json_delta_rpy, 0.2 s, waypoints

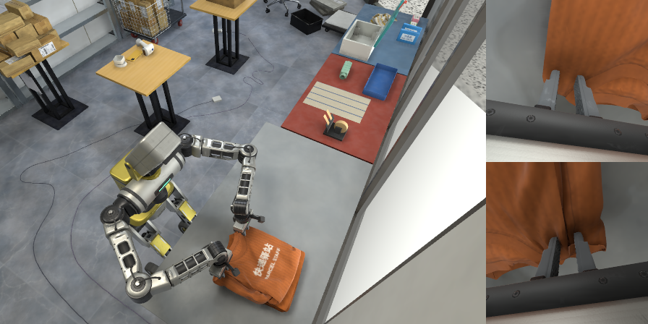R 479 -118 84, 10 0 -99, 8 -100 1, 22. L 460 91 81, 11 1 -99, 8 -100 0, 23. Base. Camera 745 -428 1391, -30 52 -80, 86 51 1

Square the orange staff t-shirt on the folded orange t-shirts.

{"right": {"position": {"x": 0.0, "y": 0.0, "z": 7.0}, "rotation": {"roll": 0.1, "pitch": 0.0, "yaw": 0.0}}, "left": {"position": {"x": 0.1, "y": 0.0, "z": 6.0}, "rotation": {"roll": 0.0, "pitch": 0.5, "yaw": 0.0}, "grip": 0.24}, "base": {"forward": -0.1, "left": 0.0, "turn_left": 0.0}}
